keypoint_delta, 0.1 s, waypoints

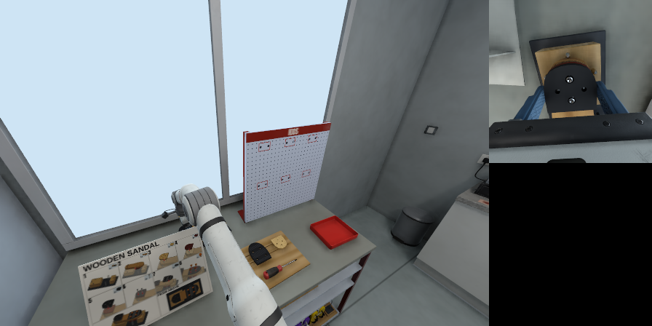R -321 732 669, 0 100 0, -57 0 82, 76. Base. Camera 843, 0 43 90, 100 0 0

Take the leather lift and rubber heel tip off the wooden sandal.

R500500500495501508507501491 B499500500
